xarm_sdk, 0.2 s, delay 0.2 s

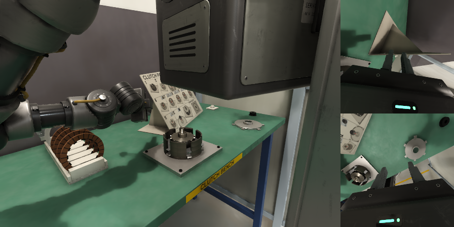R 442 -281 242, 0 0 -100, 0 -100 0, 58. L 493 92 136, 74 -52 -42, 42 -13 90, 22. Base. Camera -177 302 328, 87 -40 -29, -43 -90 -4
right.set_servo_cartesian([442.1, -281.3, 242.2, 179.8, -0.1, -0.2])
right.set_gripper_position(445)
left.set_servo_cartesian([492.7, 91.9, 136.0, 115.1, 7.0, 58.1])
left.set_gripper_position(170)
base.move(0.0, 0.0, 0.0)

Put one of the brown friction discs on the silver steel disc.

right.set_servo_cartesian([442.4, -281.5, 242.0, 179.8, -0.1, -0.2])
left.set_servo_cartesian([548.6, 134.5, 142.8, 129.3, 10.5, 68.7])
